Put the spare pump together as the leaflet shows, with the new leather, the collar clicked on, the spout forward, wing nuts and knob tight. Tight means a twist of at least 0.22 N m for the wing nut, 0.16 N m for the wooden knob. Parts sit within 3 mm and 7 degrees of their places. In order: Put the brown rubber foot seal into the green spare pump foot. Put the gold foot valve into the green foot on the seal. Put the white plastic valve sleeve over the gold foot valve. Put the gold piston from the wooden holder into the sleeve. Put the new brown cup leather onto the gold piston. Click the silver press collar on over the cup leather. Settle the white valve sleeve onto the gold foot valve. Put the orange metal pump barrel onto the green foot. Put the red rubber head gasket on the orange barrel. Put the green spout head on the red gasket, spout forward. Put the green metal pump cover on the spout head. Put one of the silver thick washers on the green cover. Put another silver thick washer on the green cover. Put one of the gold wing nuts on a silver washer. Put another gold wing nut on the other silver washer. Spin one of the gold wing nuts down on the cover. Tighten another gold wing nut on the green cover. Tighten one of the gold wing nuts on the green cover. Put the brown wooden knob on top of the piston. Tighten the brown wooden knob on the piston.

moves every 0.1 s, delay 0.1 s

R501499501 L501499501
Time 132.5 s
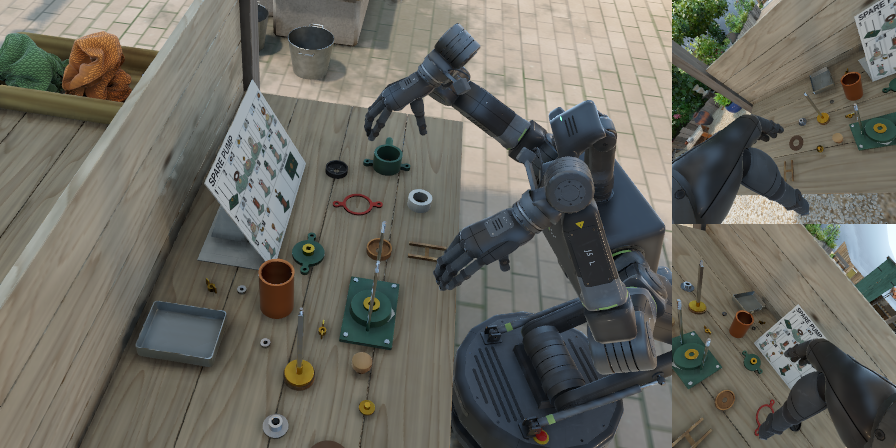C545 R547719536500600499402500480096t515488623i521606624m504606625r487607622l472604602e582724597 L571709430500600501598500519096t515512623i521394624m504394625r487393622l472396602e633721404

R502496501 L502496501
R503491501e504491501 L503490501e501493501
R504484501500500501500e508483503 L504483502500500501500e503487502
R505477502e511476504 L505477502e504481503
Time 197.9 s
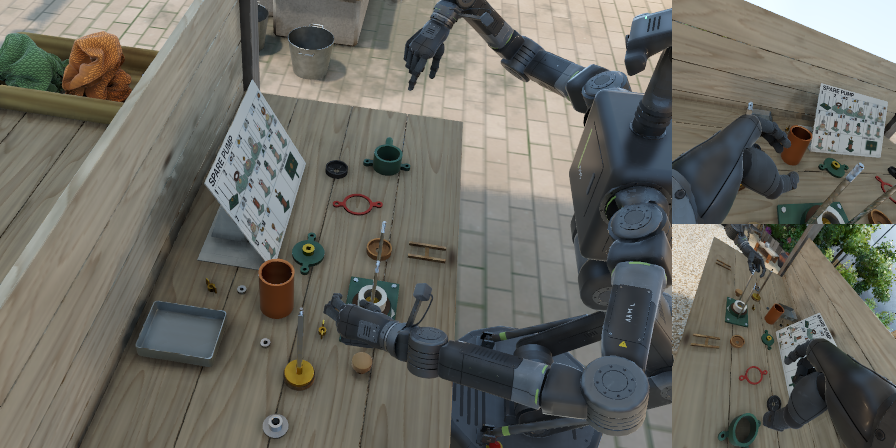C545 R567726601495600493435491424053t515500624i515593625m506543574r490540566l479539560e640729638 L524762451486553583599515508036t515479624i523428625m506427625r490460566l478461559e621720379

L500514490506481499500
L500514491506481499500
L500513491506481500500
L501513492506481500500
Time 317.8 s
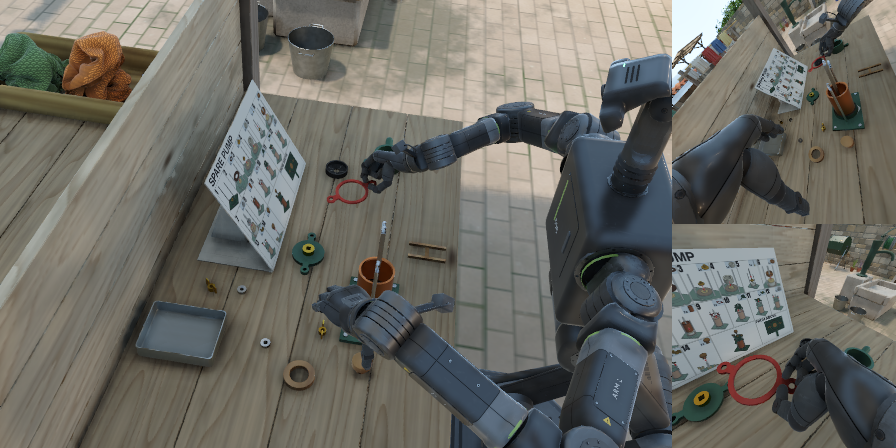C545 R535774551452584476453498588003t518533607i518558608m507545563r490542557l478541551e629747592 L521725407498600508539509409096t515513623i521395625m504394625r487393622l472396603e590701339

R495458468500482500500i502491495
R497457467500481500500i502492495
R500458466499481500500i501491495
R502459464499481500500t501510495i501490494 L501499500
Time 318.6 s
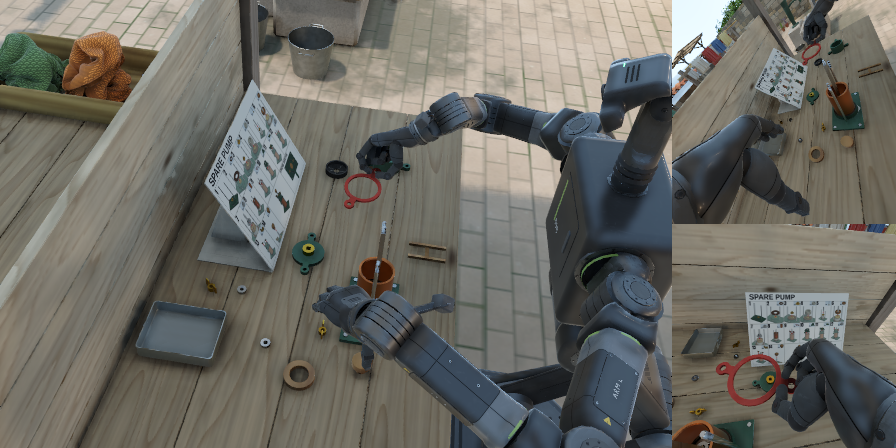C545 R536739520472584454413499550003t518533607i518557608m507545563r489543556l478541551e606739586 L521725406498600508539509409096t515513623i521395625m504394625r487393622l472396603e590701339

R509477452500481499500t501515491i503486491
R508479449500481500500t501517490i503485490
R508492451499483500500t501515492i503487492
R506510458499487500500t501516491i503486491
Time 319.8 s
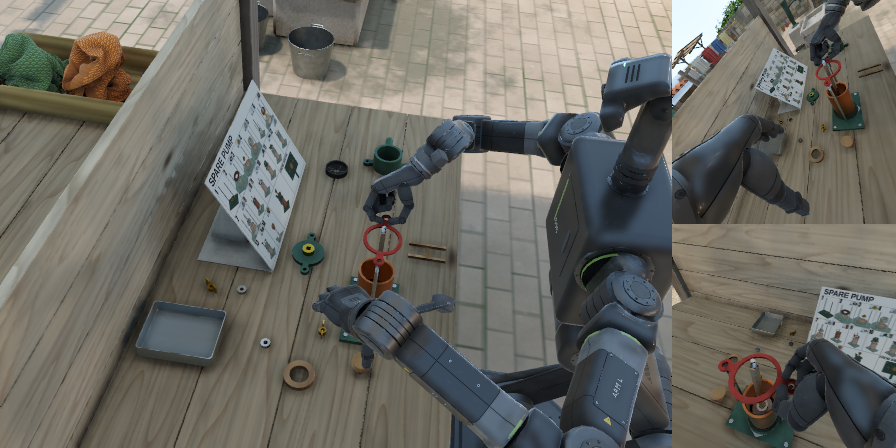C545 R541749492492584447401500515003t518533607i518557608m507545563r490543555l478542550e599747576 L521725406498600508539509408096t515513623i521395625m504394625r487393622l472396603e590701339

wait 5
R501499502
hold
hold
hold
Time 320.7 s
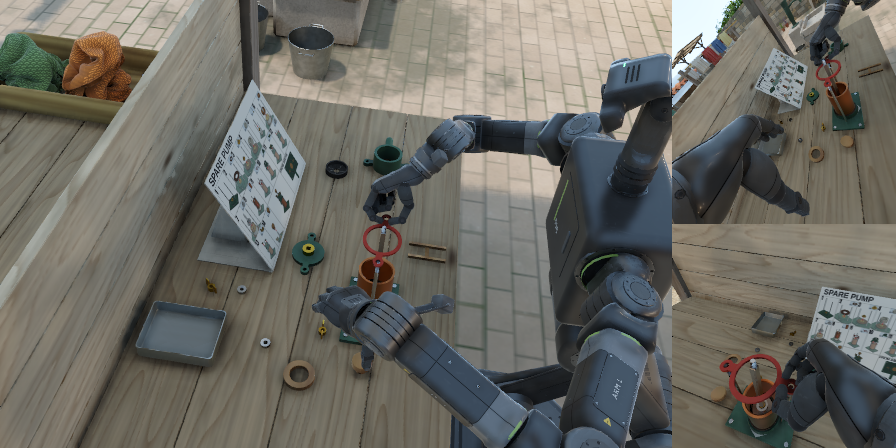C545 R541749493492584447401500515003t518533607i518557608m507545563r490543555l478542550e599747576 L521725406498600508539509409096t515513623i521395625m504394625r487393622l472396603e591701339

hold
hold
hold
hold
R501499501
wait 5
R500499501498499500500
R499498501496499500500
R499498501494498500500
R499498501494498500500
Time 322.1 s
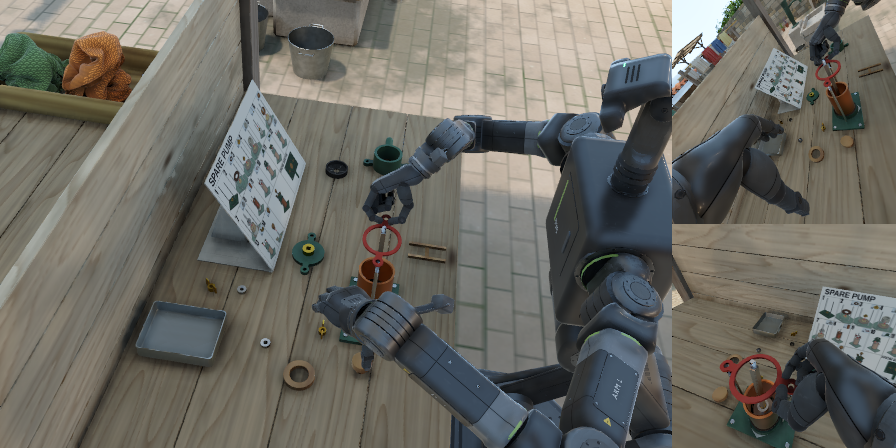C545 R541748492492583445401500514003t518533607i518557608m507545563r490543555l478542550e600748577 L521725406498600508539509409096t515513623i521395625m504394625r487393622l472396603e590701339

R499498501494498500500
R500498501495498499500
hold
R501498501499500500500
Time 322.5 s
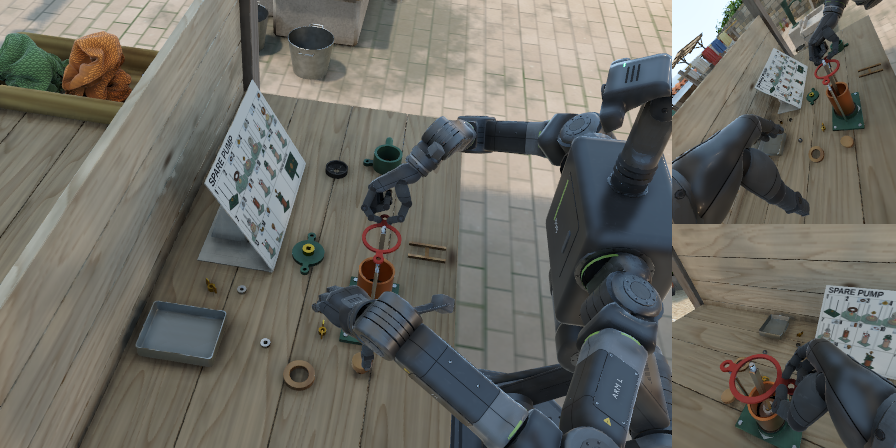C545 R540748492495579438401502512003t518533607i518557608m507545563r490543555l478542550e603749578 L521725406498600508539509409096t515513623i521395625m504394625r487393622l472396603e590701339

hold
hold
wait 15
Lm500505500r500501500
Li498499499m500529496r500519501l500505503
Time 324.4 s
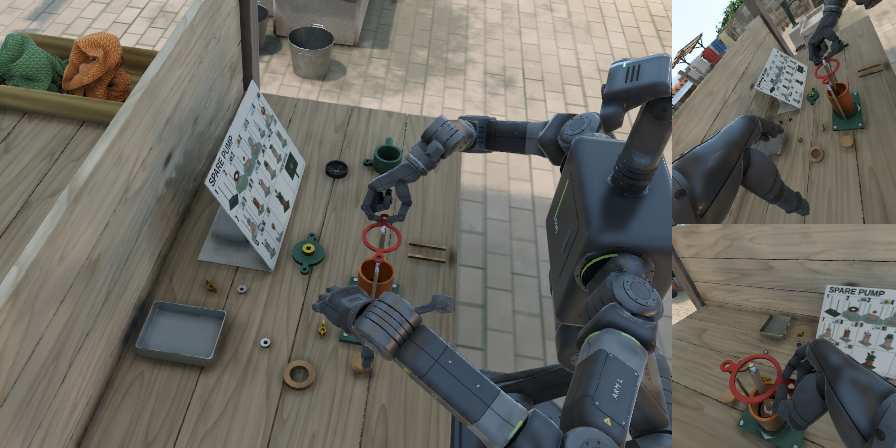C545 R541748492495578438401502511003t518533607i518557608m507545563r490543555l478542550e603749578 L521725406498600508539509409096t515513623i521395625m504394625r487393622l472396603e590701339

Li496499499m501553477r501549489l502530506
Li495498499m502552460r502562460l506559489
Lm502530456r502542449l506557460
Lr502516461l505529454
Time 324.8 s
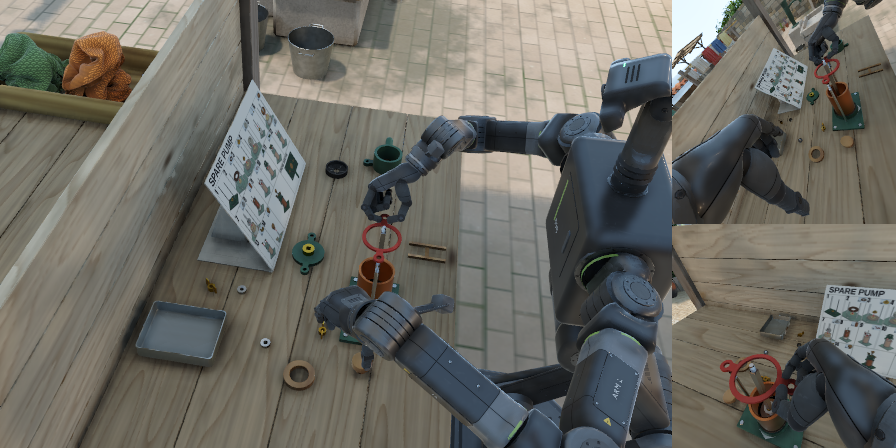C545 R541748492495578438401502511003t518533607i518557608m507545563r490543555l478542550e603749578 L521725406498600508539509409076t515513623i517398625m505446602r488445608l474432608e590701339

Lm501501490r501502484l501506472
Lm500501497r500500497l499498491
Lt500492502i500502501r500499496l500499496
R500501501500500501500 L502499505500497498500t500489502i500505502
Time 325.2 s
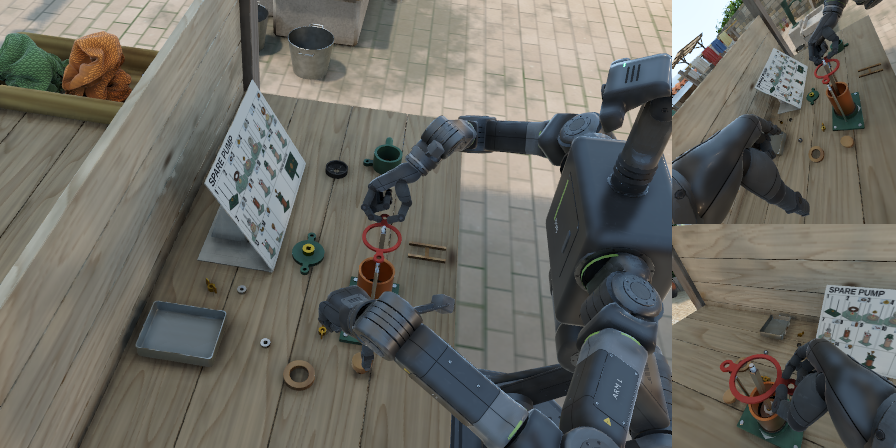C545 R541748492495578438401502511003t518533607i518557608m507545563r490543555l478542550e603749578 L521725406498600508539509409073t515513623i516394624m506456576r490460570l479462563e591701339

R501502501499500501500 L503500510501493496500r500500497l501500498
R501503501499500501500t500508495 L505501520502489494500t499494500i499505501
R501504501499500502500 L507503528502486493500t499496500i499504500
R501505501e505501503 L509503536503485492500t500497500e492493506
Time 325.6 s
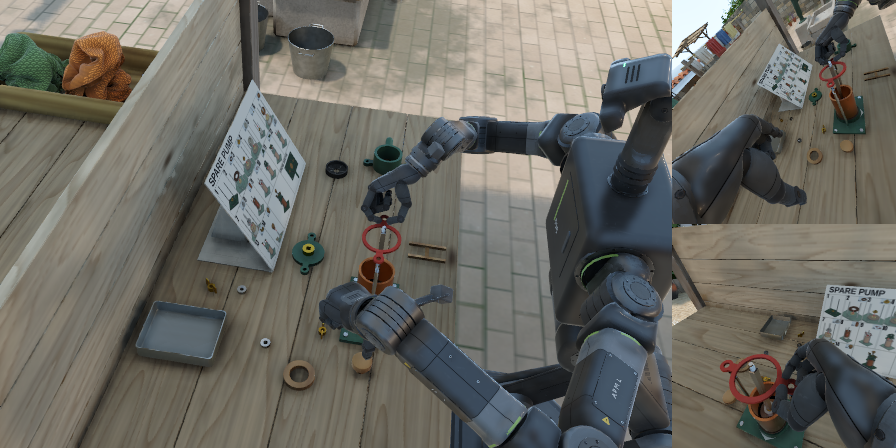C545 R540749492494578437401501511003t518533607i518558608m507545563r490543555l478542550e604750578 L522726412503599510550507414056t515501625i515403626m506457575r490460566l479461560e589700340

R501505501 L510504541504484492500t500496499i500498499
R501504501499500500500 L511503543505483492500t500496498
R501505500 L513504544506482492500t500495495i500496498
R501505500t500509495i502491495 L513505546507482492500t500495493i500496498
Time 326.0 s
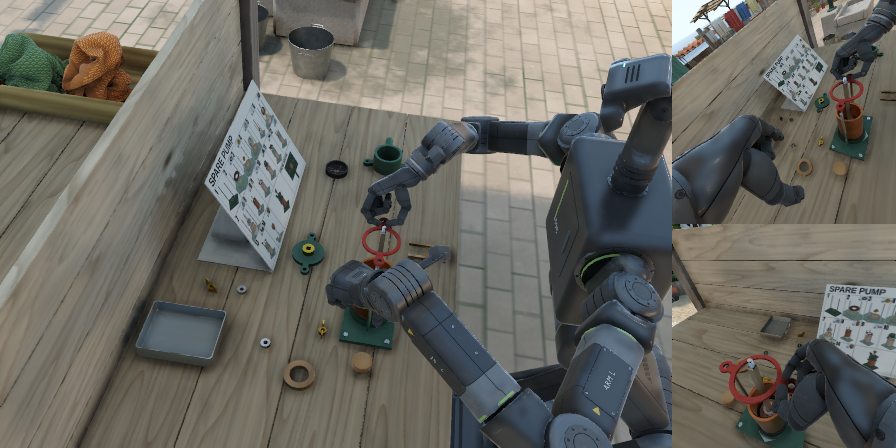C545 R540750492493577437401500511003t519533607i518558608m507545563r490543555l478542550e605750579 L526728426510598516567505426050t515496624i515407627m506457574r490460566l479461560e585698342

R501504500t499508496i501492496 L513506547507483492500t500497494i500491498
R501502500i502492496 L513507547507483493500t500496492e480492517
L513507547507483494500t500495491i500493498e479491519
L514506544508483494500t501494491e479492521
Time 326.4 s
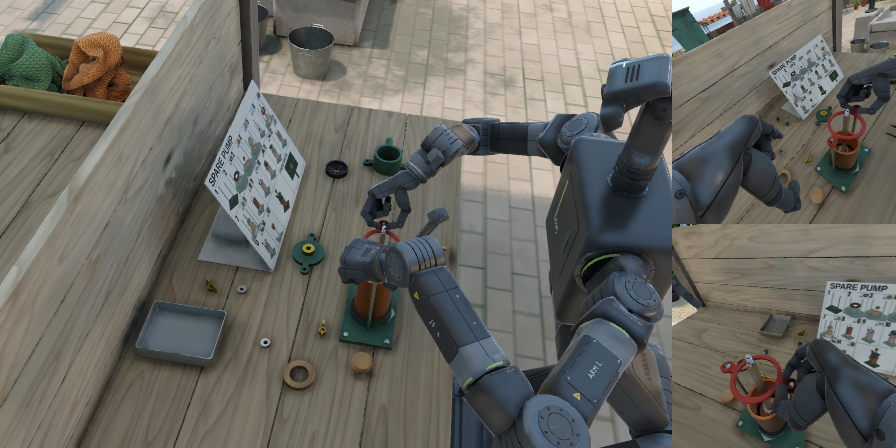C545 R541753492493577437401501511003t518533607i518558608m507545563r490543555l478542550e607751579 L531730445515595528583503444047t515490616i515401626m506457574r490460566l479461560e578696348

Rt500509495i501492495 L514507542509482494500t501493494e479493522
R501499500 L513507539509482495500
Rt500508496i501492496 L511510537509483495500t500496499
L509516531508485496500t500495500
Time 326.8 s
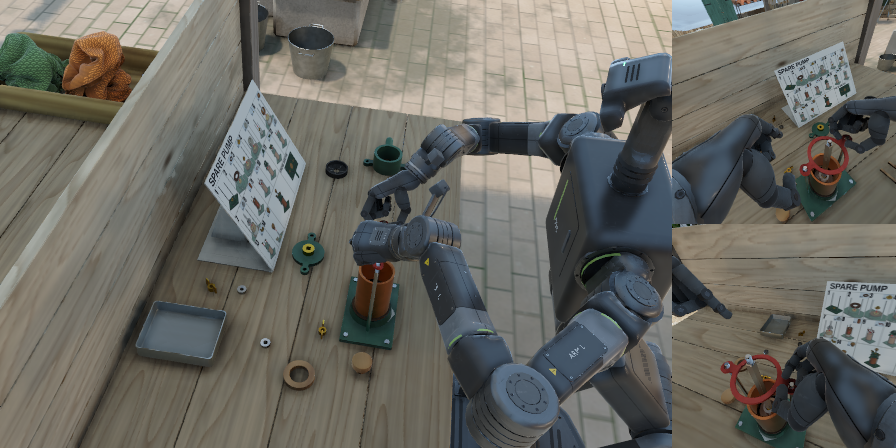C545 R541753492493577437401500511003t518533607i519558608m507545563r490543555l478542550e607751579 L535733464514590542594502466039t516482607i515401626m506457574r490460566l479461560e569693357

L507524523507487497500
L504527509505492498500
L502526499
L500517495
